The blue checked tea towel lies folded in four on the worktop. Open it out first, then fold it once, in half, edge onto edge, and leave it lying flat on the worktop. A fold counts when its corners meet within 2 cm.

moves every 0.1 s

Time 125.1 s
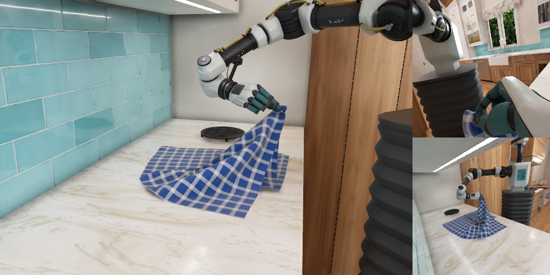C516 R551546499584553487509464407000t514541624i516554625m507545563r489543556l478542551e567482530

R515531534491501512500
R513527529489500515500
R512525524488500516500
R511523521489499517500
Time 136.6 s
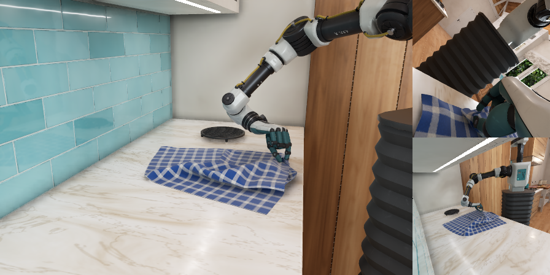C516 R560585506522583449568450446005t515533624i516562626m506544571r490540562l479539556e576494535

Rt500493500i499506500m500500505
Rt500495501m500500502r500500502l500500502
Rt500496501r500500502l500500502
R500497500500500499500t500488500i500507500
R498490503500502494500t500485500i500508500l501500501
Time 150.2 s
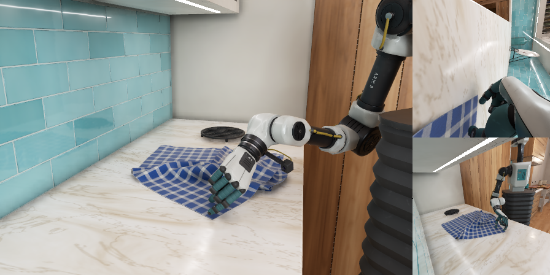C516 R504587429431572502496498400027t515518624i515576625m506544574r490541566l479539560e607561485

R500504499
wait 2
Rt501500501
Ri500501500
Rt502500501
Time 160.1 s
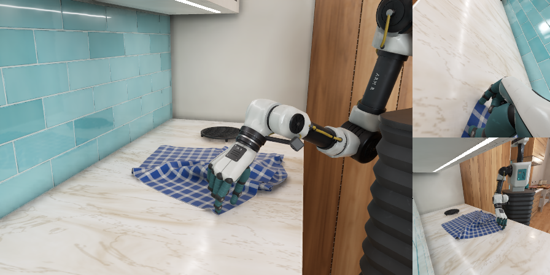C516 R512587431483598511435497424026t515518624i515575626m506544574r490540566l479539560e603563475

R500501500499500501500t501500500
R501500500t501501500i500499500
Rt501506499i501494499m500500499r500500499l500500499
R501500500t501511498i501488498m500500497r500500497l500500498
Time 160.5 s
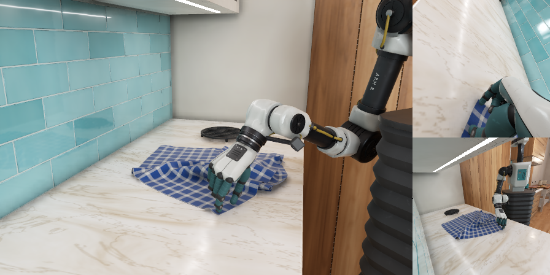C516 R512587431482598510435496424024t515519624i515573625m506544574r490540566l479539560e604563476

R501500500t502520496i502481495l501500497
R502499500t502519496i502482495m500500497r500500497
R502499501t501514497i501487497m500500497r500500497l501501497
R502498501t499487503i498514504m500500502r500500502l500500502
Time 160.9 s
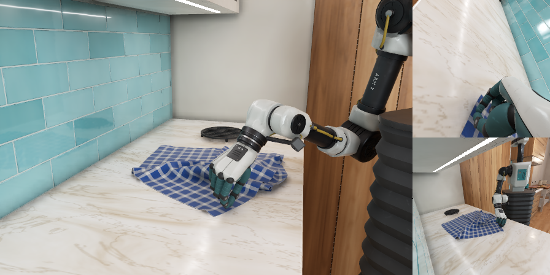C516 R512587432482598510435496424000t517540620i518553620m506544570r491540562l479539556e604563477

Rt498484504m500500502r500500502l500500502
Rl500499502
Rt499494501m500500502r499500502l500500502
Rt500496501
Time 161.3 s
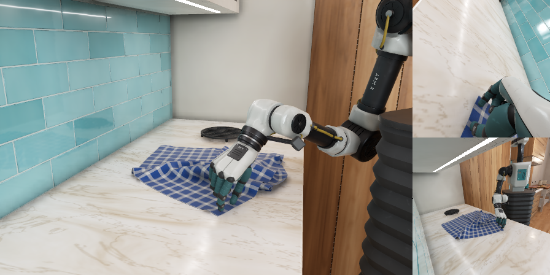C516 R513587432482598510435496424017t515525624i515570625m506544573r490540565l479539559e605563477

Rm500500502
Rt500494500i499503500
R500500498499500501500t501494500
R499500497t501492500i500504500
R499500497t501493500i500503500
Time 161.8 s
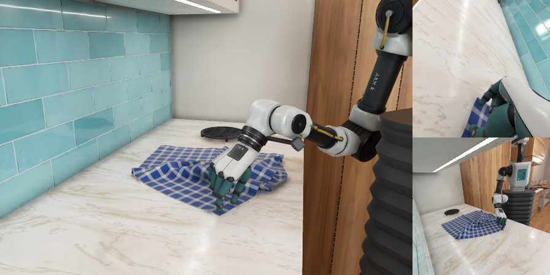C516 R512587431481598509435495424024t514519624i515573625m507544574r490540566l479539560e605563477

hold
Rt501496501
R500500499t501504500i500497500
R500501498t501513499i501489499m500500498r500501498l500500498
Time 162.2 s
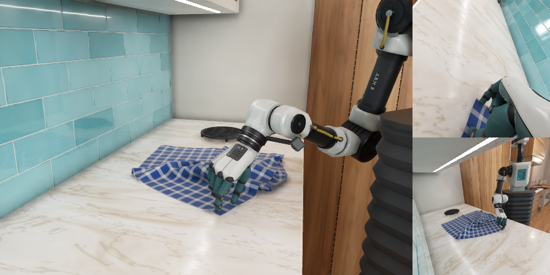C516 R512587431481598509435495424028t515516624i515575625m507544574r490540566l479539560e604563477

R499501497t502521496i502482496m500500497r500500497
Rt503530492i504474492m500500497l501500497
R498500497t502518495i502485495m500500497r500500497l501501497
R498499497t499488504i498513504m500500502r500500502l500500502
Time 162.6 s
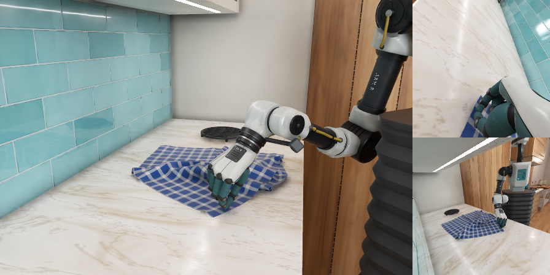C516 R511588431481598509435495424000t517541619i518552620m507544570r490540563l479539557e604563476

R499498497m500500502r500500502l500500502
Rr500501503
Rt500491502m500500502r500500502l500500501
Rt500494501
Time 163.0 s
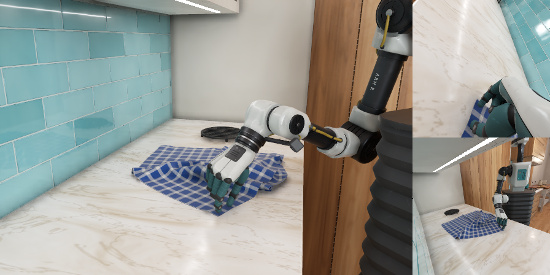C516 R511587430481598509435494424015t515526624i516569625m507543573r490540566l478539559e604563475

Rt500494500
hold
R501497499
R501494499501500499500t501494500i499503500
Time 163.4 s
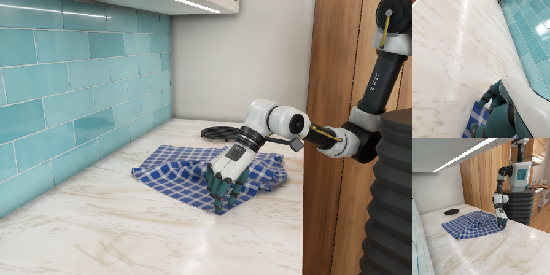C516 R511587430481598509435495424019t514523624i516569625m507543574r490540566l478539559e604563475

R501494499
R502496501i500506500
R503498502i500504500
R503497503t500497500i500506500
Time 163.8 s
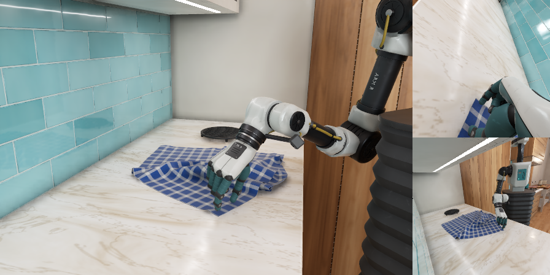C516 R512586431482598510435496424026t515518624i515575625m507544574r490540566l478539559e603563475

R503497502
R503498502t500495500i500506500
R503499502i500504500
R502499502t500495500i500505500
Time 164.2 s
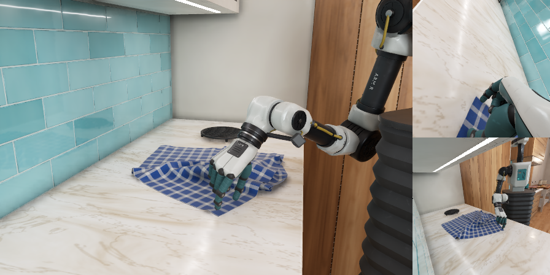C516 R513585432482598510435496424034t515513624i515581625m507544574r490540566l478539559e604563477

R502500502t500496500
R503500502t500495500i500505500
R503500502i500503500
R502500501
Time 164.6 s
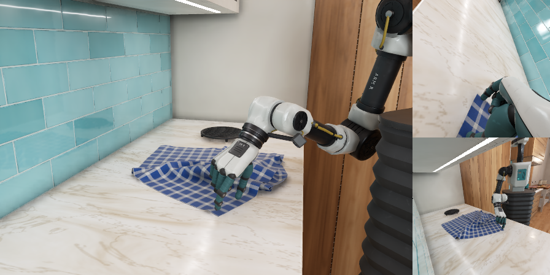C516 R513586433482598510435496424042t515508624i515586625m507544574r490540566l478539559e605562479

R501501500
R501503500
R501503499
R500503499
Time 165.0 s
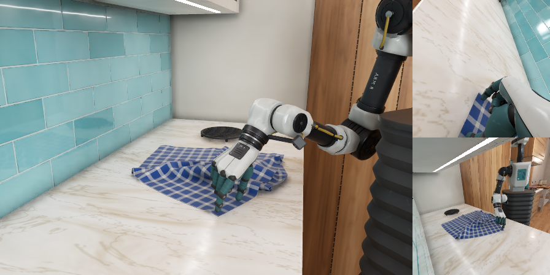C516 R514587433482598510435496424042t515507624i515586625m507544574r490540566l478539559e605562480

hold
hold
R500501499501500499500
R500502499t500503500i500498500
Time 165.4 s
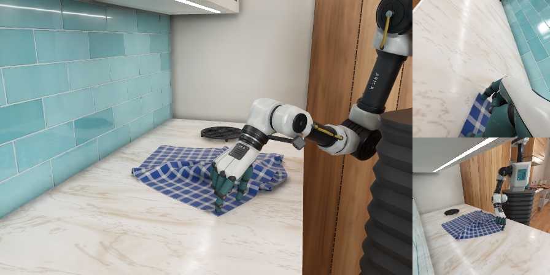C516 R514587433482598511435497424043t515507624i515586625m507544574r490540566l478539559e605562479

R500502499501500499500
Rt501503501
R500501499
Rt501503501
hold
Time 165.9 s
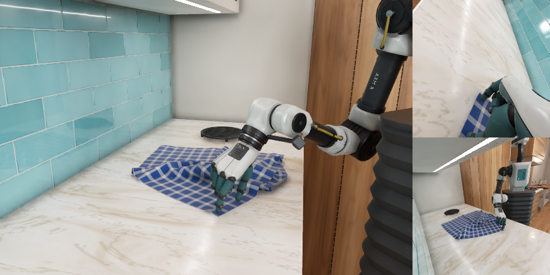C516 R514587433483598512435498424041t514508625i515584625m507544574r490540566l478539559e604562478

Rt501504500i500498500
Rt501506500i500492500m500500499r500500499
Rt501503500i500499500m499500500r500501500
R499501498t502508500i501492500m500500499r500500499
Rt501503500i500501500m500500501r500500501
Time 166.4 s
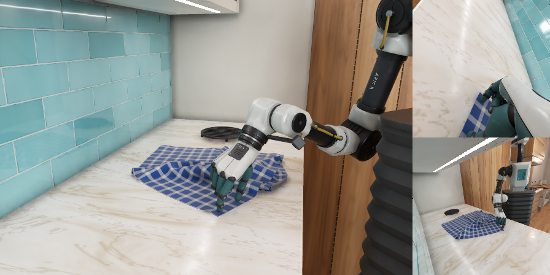C516 R514587433483598512435498424036t514511625i515579625m506544574r490540566l478539559e604562478

Rt501503500i500495500m501500500r500500499
Rt502501500i500503500m500500501r500500501
Rt502502500i500497500r500501500
R500501499t502503500i500502500r500500501
Rt502504500i500501500
Rt502504500
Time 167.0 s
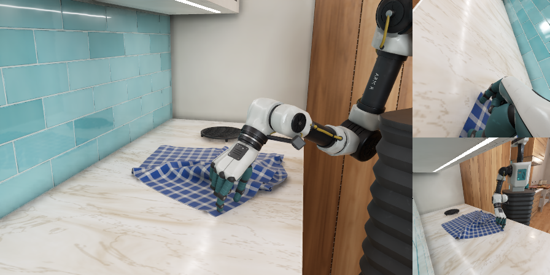C516 R513587433483598512435498424032t514514624i515578625m506544575r490540567l478539559e604562478

Rt502504500
Rt502504500
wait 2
R500498499t503503500
R500494498t502503500i500499500r500500499
R497493494501501500500t501506499i500494499m500500498r500500498l501500499
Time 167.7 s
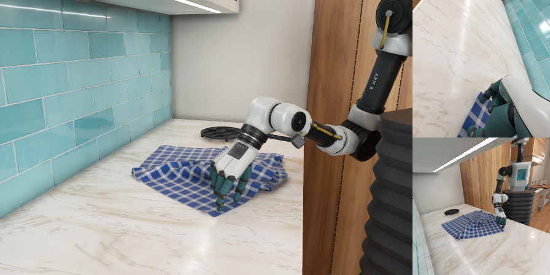C516 R513586433483598511435498424028t516518624i515578625m506544574r490540566l478539559e604562478

R494494491502502499500t499499500i500499500m499500500r500500499l501500500
R494498489502503498500m499500500
R495500491m500500501r500500501l500500501
R497503494501501499500
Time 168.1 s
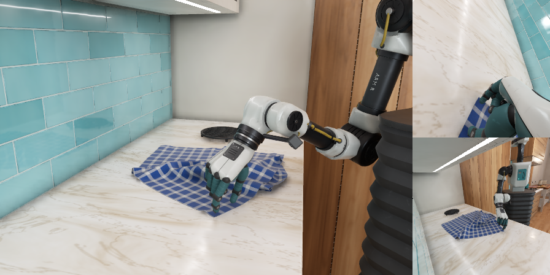C516 R511586429486598514433501426029t515517624i515577625m506543574r490540566l479539559e602563470

R499504498
R500503499
R501502499
R501501499
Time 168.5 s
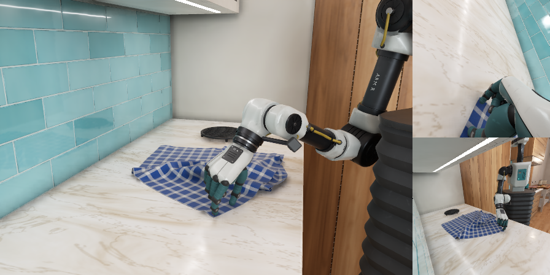C516 R510587429486598514433501426029t515516624i515577625m506543574r490540566l479539560e602563469

hold
R501501499
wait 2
R501501500t500501500
R502501500t500507499i500494499m500500499r500500499l500500499
Rt501517497i502484497m500500497r500500497l500500498
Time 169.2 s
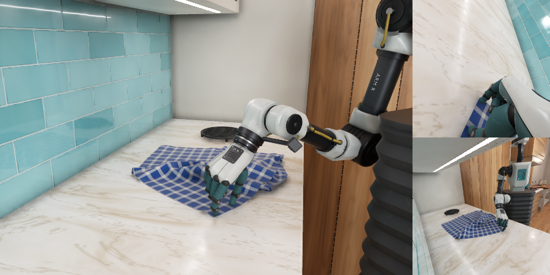C516 R511587429485598514433501426024t515520624i515575625m506543574r490540566l479539559e602563469

R502501501t502526494i503474494l501500497
Rt503528491i504473491m500500497r500500497
R502499500t502519494i502482494m500500497r500500497l501501497
R502498500t500506499i500495500m500500497r500500497
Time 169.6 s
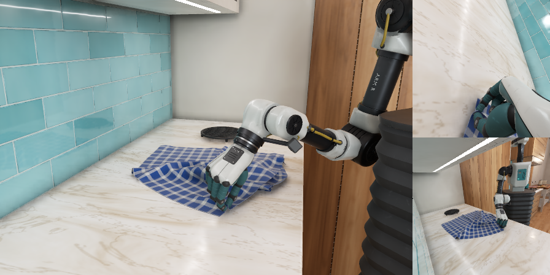C516 R511588430486598514433501426000t516540620i517554621m506544570r490540562l479540556e602563470

Rt500498502i499503503m500500497r500500497l500500498
Rt500494503i499507503m500500497r500500497l500500498
Rm500500497l500500498
Rt499497502i499503502m500501498r500501499l500501499
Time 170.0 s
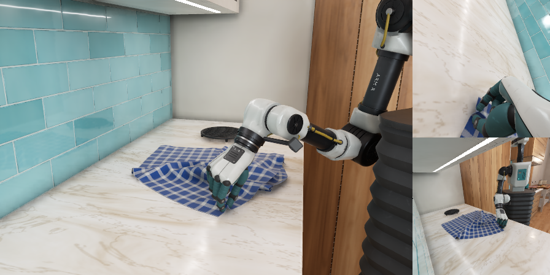C516 R511588430486598514433501426001t516535623i516559624m506544566r490540559l479540553e602563470

Rm500501500r500502500l500501500
Rm500500502r500501501l500500501
Rt500504499i500496499r500501502l500500502
Rt501508498i501493498m499500500r499501500l501500500
Rt501512496i502489496m500501498r499501498l500501498
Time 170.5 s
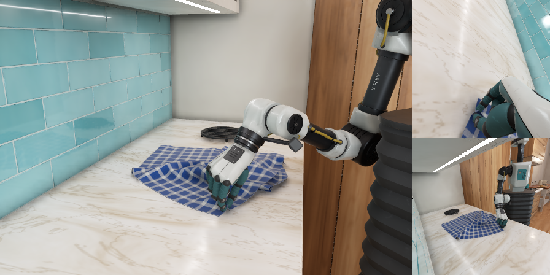C516 R511588430486598514433501426000t516539623i516555624m506544567r490542560l479541554e602563470

Rt501511496i502490496m500500497
Rm500501497r500501497
Rl500500499
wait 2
R500497500
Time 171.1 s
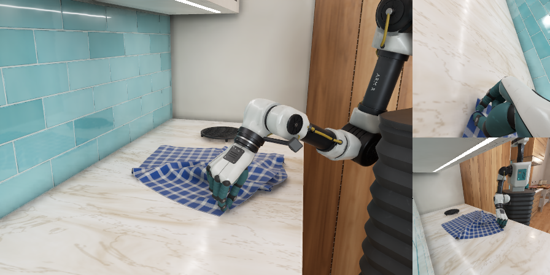C516 R511588430486598514433501426000t516540622i517555623m506545563r490543556l478541551e602563470

R500492502500501499500
R498485506500502498500
R496479508501503497500t500505499i500495499l500501499
R497481507t500501500i500499500
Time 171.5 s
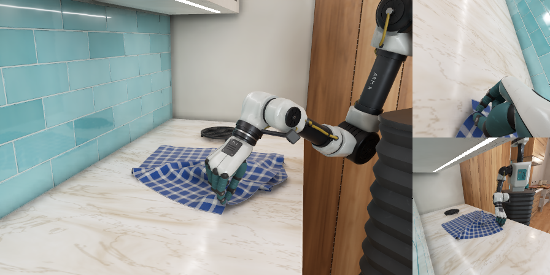C516 R511583432489598515431503428000t516540623i517555624m506545563r490543556l478542551e599562473

R498489504l501500500
R500496501500500499500t500503499i500498499m500499501r500500501
Rl501499501
hold
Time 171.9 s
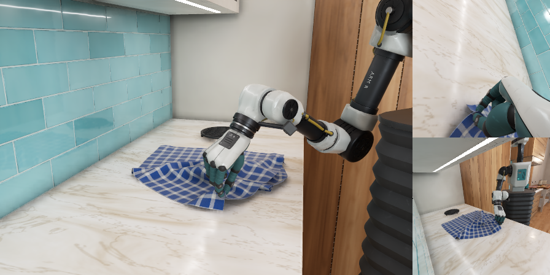C516 R510581434490598515431504428000t516539623i516555624m506544564r490543557l478541551e596562474

hold
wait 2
R498486507501502498500
R494472516502504496500
R489462524504506495500i500496499
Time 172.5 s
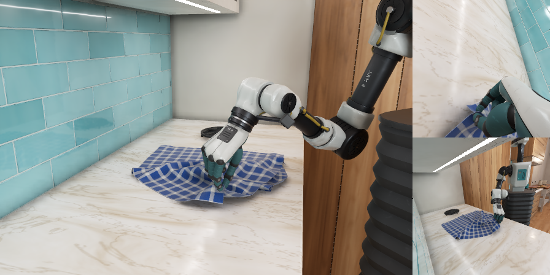C516 R509576437493598517429507430000t516540623i516555624m506544564r490543557l478541552e592560478

R488461530506508493500i500497500
R486461535507510492500
R484462539508511492500
R483464543508512493500
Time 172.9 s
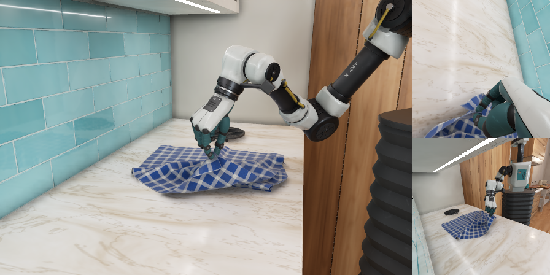C516 R504561451506597526422520441000t515539623i516555625m506544564r490543557l478541552e576549490

R482468546508512493500
R482473549508513493500
R481478550507514493500
R481483551506515493500t500504499i501496498
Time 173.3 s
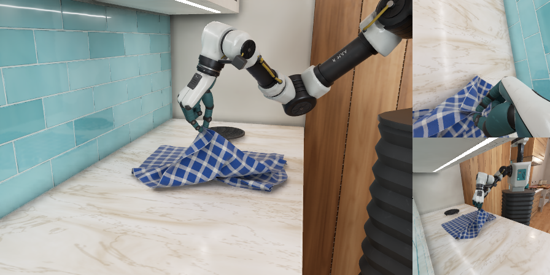C516 R497550471521592533416534458000t515539623i516555625m506544564r490543557l478541552e566534503

R480486553505516494500
R480492554503516496500t500505499i501495498
R480496554502516497500t501506498i501493498m500501499r500500499
R481501555501516498500t501508497i501492497l500501499
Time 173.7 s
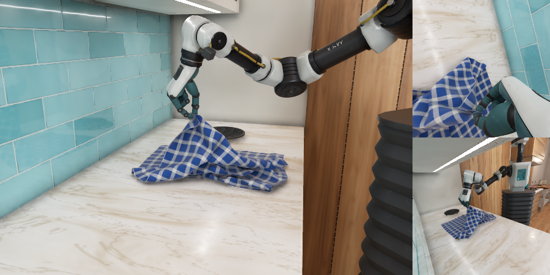C516 R489547493535588531412542480000t516540623i517555624m506545564r490543557l478541552e562523511

R481505555500516500500t501509497i502490496
R482510556498516503500t501511496i502489495
R483514554496515505500t501512496i502488495
R484519551494515508500
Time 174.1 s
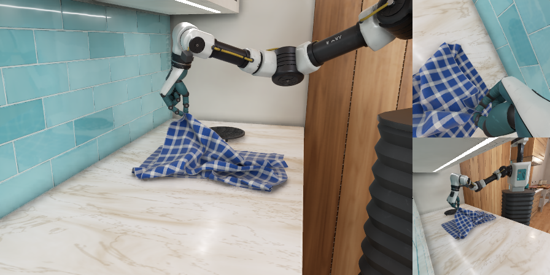C516 R481551515539590519409540499000t516540623i517555624m506545563r490543556l478542551e562515516

R485523548492514510500
R487525544491513511500
R490526538490512512500
R492526533489512514500
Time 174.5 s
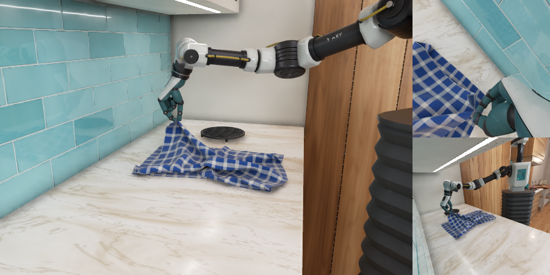C516 R475561533529596501405529512000t515541623i517555624m506545563r490543556l478542551e565511521

R494525528489511514500
R496524523489510514500
R498523519490509514500
R500514512493506510500
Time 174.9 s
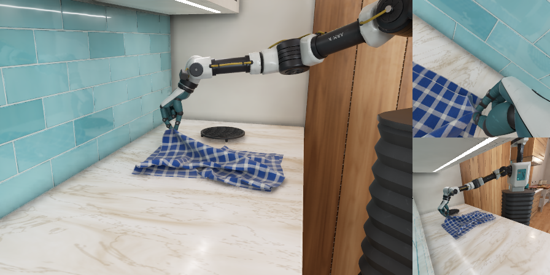C516 R472572543510598483404514523000t516541623i517554624m506545563r490543556l478542551e569509525

R501504504497503504500
Rt501509497i501490497
Rt500504499i500495499m500500499r500501499
Rt500503499i500496499m500499500
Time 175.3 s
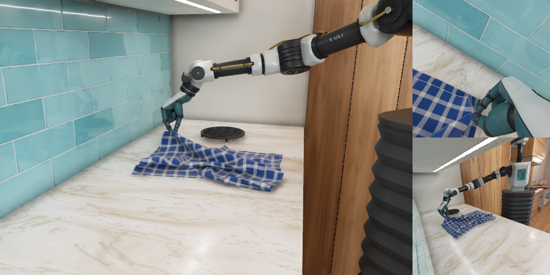C516 R471573544506598479404511525000t515540623i516554624m506545563r490543556l478542551e569509525

Rr500500501l500499501
R503498498t501505499m500500501
R504497498m500500501
R505497498
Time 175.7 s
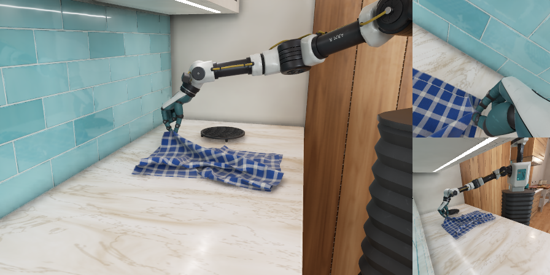C516 R471573544506598480404511525000t515540624i516555625m506545563r490543557l478541552e570509526

Ri501495498
Rt500505498
R502497498
hold
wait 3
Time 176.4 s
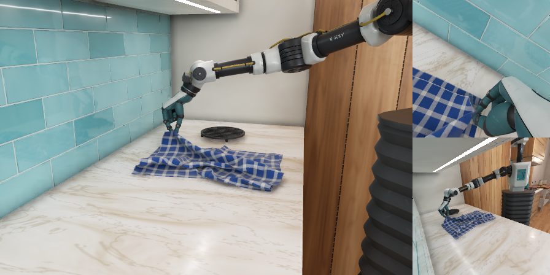C516 R472573544506598480404511525000t515540624i517555625m506544564r490543557l478541552e570508527

R502506509496504506500
R502516520492508511500
R504521526490510514500t501506498i501494498
R503520523491511514500t500505499i500495499
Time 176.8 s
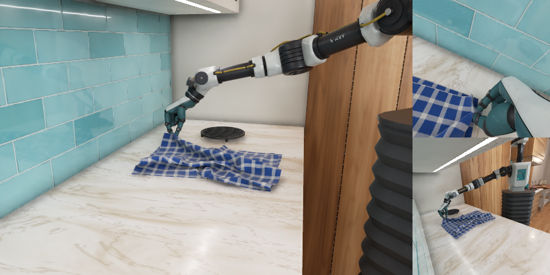C516 R471578549495596473405504531000t515540624i517554625m506544564r490543557l478541552e571511526

R503517516493510513500
R503514508495509510500
R503507502497506506500t500506498i501494498
hold
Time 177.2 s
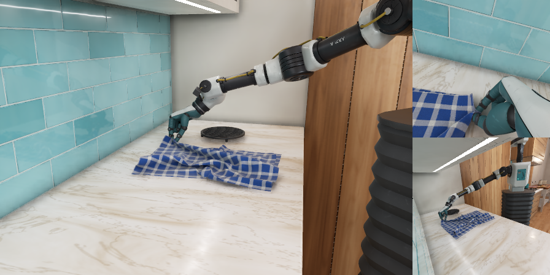C516 R471585556475590465410492544000t515539624i516554625m506544564r490543557l478541552e571514524

hold
hold
hold
hold
R502496496
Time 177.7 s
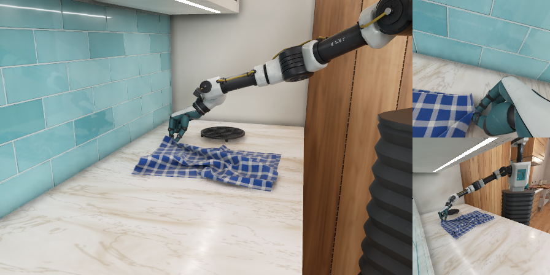C516 R471585556475590465411492544000t515540624i516554625m506544564r490543557l478541552e571515524

hold
R502496496
hold
hold
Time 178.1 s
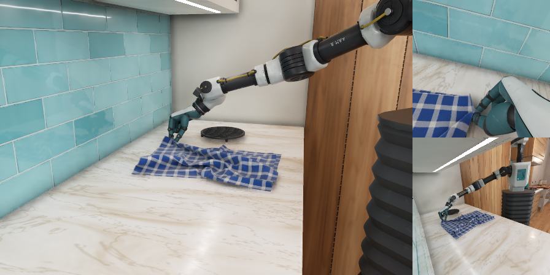C516 R471585555475590465411492544000t515540624i516554625m506544564r490543557l478541552e571514525

hold
R502498497i501495498m500500501r500499501l501500501
Rt500501499i500500499m500499504r500498503l501499503
Rt500492500i499508500r500499503
R503495498500500501500m500499508r500499507l500498506
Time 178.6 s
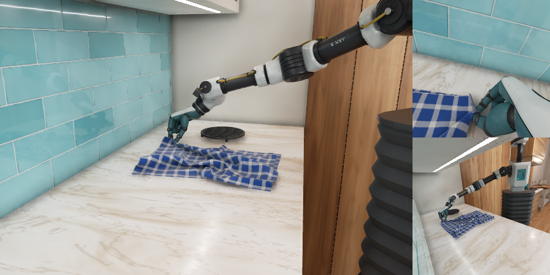C516 R471585555475590465411492544000t515538624i516556624m506544567r490541560l479540554e571515524

R505489500500500503500t500481501i499518501m500500506r500499505
R506482502499500504500t500486501i499514501m500500505r500499505
R507479503498501504500t500490500l501500502
R507478504496502503500
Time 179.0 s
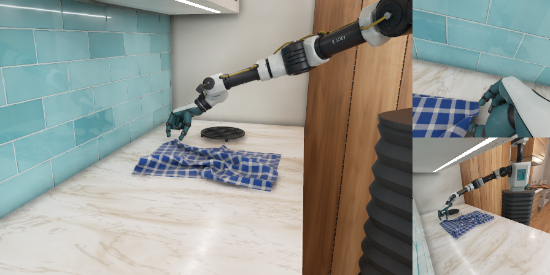C516 R472581557471589464411489545022t515521625i515573626m506543574r490540566l478539559e574509529

R507477503494503501500
R506473503492503500500
R505469503490502498500
R504466502489501497500
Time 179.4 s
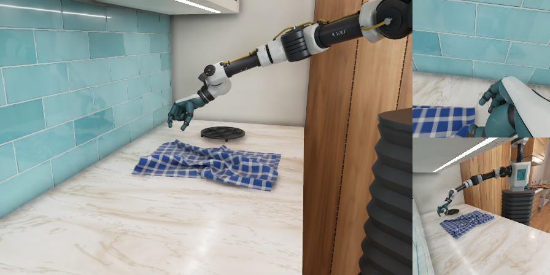C516 R473571559469585457413493549023t515520624i515573626m506543574r490540566l479539560e573498532

R504475500
R504488498497500499500
hold
hold
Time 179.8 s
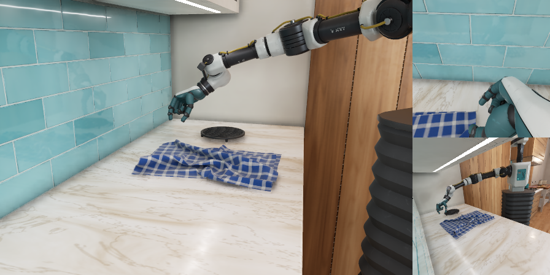C516 R473566560470582451413498550023t515520624i515574626m506543574r490540566l479539560e572495532

hold
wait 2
R504497497
hold
hold
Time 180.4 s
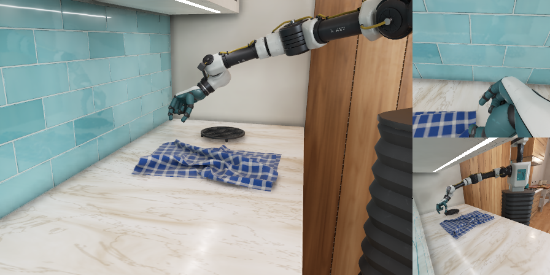C516 R474566560470582451413498550023t515520624i515574626m506543574r490540566l479539560e572495532

hold
R503497490499498495500t500496500i500504500
R503497482498497489500
R503497476498497486500
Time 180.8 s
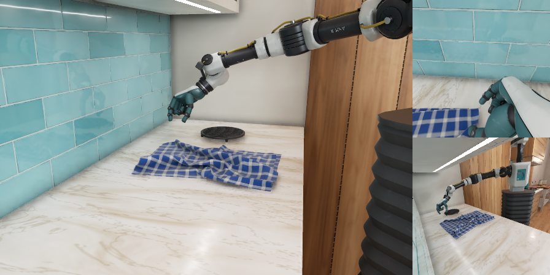C516 R474566558475582449412503548026t515518624i515576626m506543574r490540566l479539560e572495532

R503496476499499485500
R503496475501500485500
R503496474502501485500
R503497474503503485500
